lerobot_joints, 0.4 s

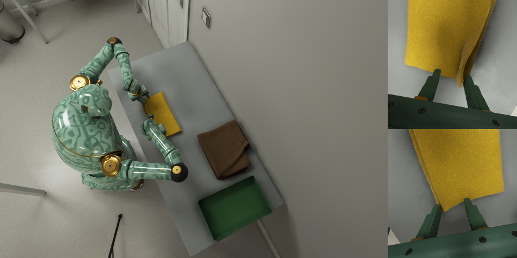R joints 122 38 -102 142 -131 100 -14, 410 -130 828, 24 -1 -97, 97 -3 24, 44. L joints 106 42 -86 141 114 -115 45, 419 136 829, 25 -2 -97, -97 3 -25, 44. Torso joints 151. Base. Camera 312 -571 2224, 20 26 -94, 89 -45 6
{"right_j1.pos": 122.1, "right_j2.pos": 37.9, "right_j3.pos": -102.3, "right_j4.pos": 141.7, "right_j5.pos": -130.9, "right_j6.pos": 100.1, "right_j7.pos": -14.5, "right_grip.pos": 40, "left_j1.pos": 106.0, "left_j2.pos": 41.9, "left_j3.pos": -86.3, "left_j4.pos": 141.2, "left_j5.pos": 114.2, "left_j6.pos": -115.1, "left_j7.pos": 44.6, "left_grip.pos": 40, "t1.pos": 150.9, "forward.pos": 0.0, "left.pos": 0.0, "turn_left.pos": 0.0}

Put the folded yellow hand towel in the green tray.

{"right_j1.pos": 122.3, "right_j2.pos": 37.6, "right_j3.pos": -101.8, "right_j4.pos": 142.9, "right_j5.pos": -130.7, "right_j6.pos": 100.7, "right_j7.pos": -13.4, "right_grip.pos": 40, "left_j1.pos": 106.8, "left_j2.pos": 41.8, "left_j3.pos": -86.7, "left_j4.pos": 142.5, "left_j5.pos": 114.8, "left_j6.pos": -115.1, "left_j7.pos": 46.1, "left_grip.pos": 40, "t1.pos": 150.9, "forward.pos": -0.1, "left.pos": 0.1, "turn_left.pos": 0.0}
